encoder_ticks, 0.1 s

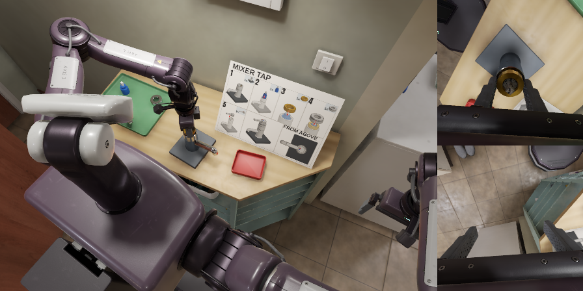R joints 3 118 -4 105 -82 27 106, 380 -483 325, 0 0 -100, 0 100 0, 110. L joints 101 43 -114 114 -71 0 108, 421 167 148, 0 0 -100, 79 62 0, 43. Torso joints 848. Base. Camera 12 -248 1052, 39 28 -88, 55 -84 -2
2082,3394,2005,3245,1121,2357,3249,110,3193,2534,751,3344,1237,2050,3274,43,848,0,0,2048

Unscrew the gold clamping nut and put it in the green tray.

2087,3392,2001,3247,1120,2355,3249,110,3195,2537,753,3351,1233,2050,3563,31,850,0,0,2048
